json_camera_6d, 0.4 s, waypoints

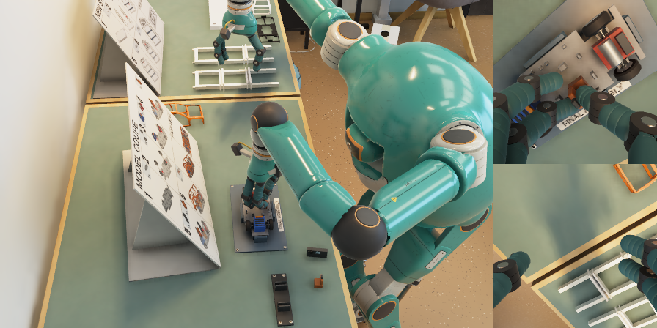R -18 -267 1533, -1 74 67, -90 -30 32, 78, tips 0 -48 145, 12 47 146, -12 47 146. L 34 80 1330, -5 72 70, 60 -54 60, 3, tips 0 9 145, 12 -18 147, -12 -4 145. Base. Camera 1002, 1 -74 -67
{"right": {"position": [-0.018, -0.267, 1.533], "rotation": [-0.439, 0.597, -0.672, -0.899, -0.299, 0.322], "gripper": 0.078, "thumb": [0.000, -0.048, 0.145], "index": [0.012, 0.047, 0.146], "middle": [-0.012, 0.047, 0.146]}, "left": {"position": [0.034, 0.080, 1.330], "rotation": [-0.801, -0.444, 0.401, 0.596, -0.537, 0.597], "gripper": 0.003, "thumb": [0.000, 0.009, 0.145], "index": [0.012, -0.018, 0.147], "middle": [-0.012, -0.004, 0.145]}, "base": [0.000, 0.000, 0.000]}

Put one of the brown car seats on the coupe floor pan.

{"right": {"position": [-0.018, -0.267, 1.533], "rotation": [-0.439, 0.597, -0.672, -0.899, -0.298, 0.322], "gripper": 0.078, "thumb": [0.000, -0.049, 0.145], "index": [0.012, 0.047, 0.146], "middle": [-0.012, 0.046, 0.146]}, "left": {"position": [0.035, 0.089, 1.338], "rotation": [-0.801, -0.443, 0.402, 0.597, -0.538, 0.595], "gripper": 0.000, "thumb": [0.000, 0.003, 0.143], "index": [0.012, -0.019, 0.146], "middle": [-0.012, 0.010, 0.139]}, "base": [0.000, 0.000, 0.000]}
